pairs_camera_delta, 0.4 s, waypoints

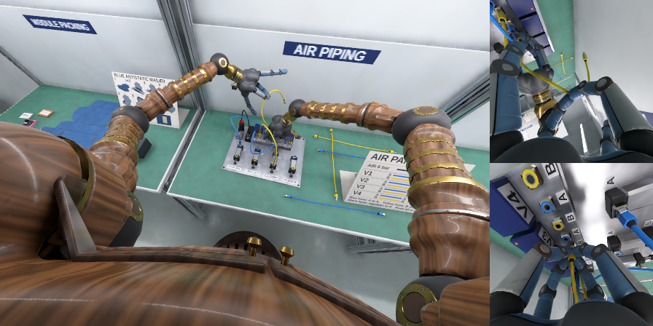R 159 -163 1013, -29 30 91, -95 4 -32, 9, tips 0 -12 177, 13 2 178, 1 16 178, -15 -1 178. L 119 -351 856, 80 23 56, -22 -75 62, 0, tips 0 8 163, 116 0 177, -2 -9 164, -129 0 171. Base. Camera 871, 0 -50 -86

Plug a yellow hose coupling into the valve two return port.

R: position x=-1 y=+2 z=+3 rotation rx=-0.1 ry=-0.1 rz=+0.1 grip=+6 thumb thumb_x=+0 thumb_y=-3 thumb_z=-1 index index_x=+3 index_y=+1 index_z=-1 middle middle_x=+0 middle_y=+4 middle_z=-1 ring ring_x=-4 ring_y=+0 ring_z=-1 | L: position x=+0 y=+0 z=+1 thumb thumb_x=+0 thumb_y=-18 thumb_z=-17 index index_x=+1 index_y=+0 index_z=+0 middle middle_x=+1 middle_y=+28 middle_z=-27 ring ring_x=+0 ring_y=+0 ring_z=+0 | base forward=+0 left=+0 turn_left=+0.0
